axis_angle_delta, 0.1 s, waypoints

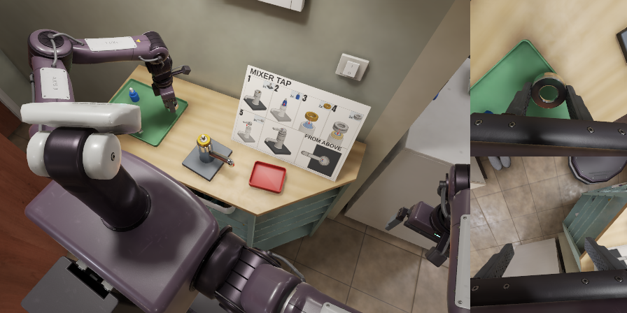R 379 -483 326, 0 0 -100, 0 100 0, 110. L 503 388 98, 0 0 -100, -62 -78 0, 51. Base. Camera 12 -248 1052, 39 28 -88, 55 -84 -2

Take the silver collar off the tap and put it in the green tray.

right position: 0.0 -0.1 0.0; rotation: -0.32 -0.94 -0.09 0.1
left position: 1.9 5.1 -4.9; rotation: 0.03 -0.04 -1.00 9.5; gripper: 3.9
base: 0.0 0.0 0.0
